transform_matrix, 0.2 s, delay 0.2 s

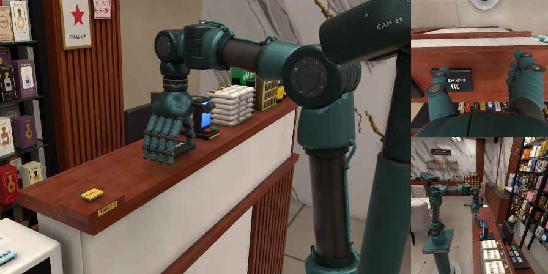R 447 -77 47, 0 0 -100, 0 100 0, 124, tips 0 -72 144, 35 70 147, 12 70 147, -12 70 147, -35 70 147. Camera -76 679 386, 47 -82 -32, -86 -51 3
matrix: -1.000 0.000 0.001 0.447 0.000 1.000 -0.002 -0.077 -0.001 -0.002 -1.000 0.047; gripper: 0.124; thumb: 0.000 -0.072 0.144; index: 0.035 0.070 0.147; middle: 0.012 0.070 0.147; ring: -0.012 0.070 0.147; little: -0.035 0.070 0.147

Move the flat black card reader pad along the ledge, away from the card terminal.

matrix: -1.000 0.001 0.001 0.475 0.001 1.000 -0.002 -0.112 -0.001 -0.002 -1.000 0.047; index: 0.035 0.069 0.147; middle: 0.012 0.069 0.147; ring: -0.012 0.069 0.147; little: -0.035 0.069 0.147
